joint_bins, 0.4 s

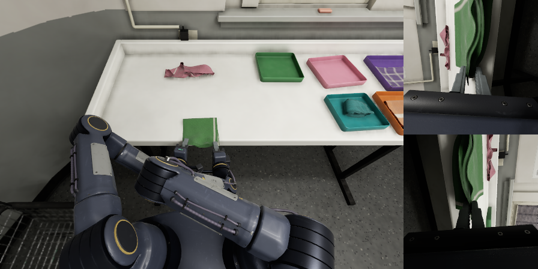R joints -63 106 -38 119 39 -72 -50, 480 -59 11, 97 10 -24, 24 3 97, 3. L joints 25 87 23 120 -14 -88 -142, 492 72 10, 94 -15 -31, -31 5 -95, 16. Torso joints 597. Base. Head 0 56. Camera 44 1 749, 56 0 -83, 0 -100 0

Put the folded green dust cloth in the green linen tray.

128 127 128 129 128 128 128 4 129 127 129 129 129 129 128 27 127 128 128 128 128 128
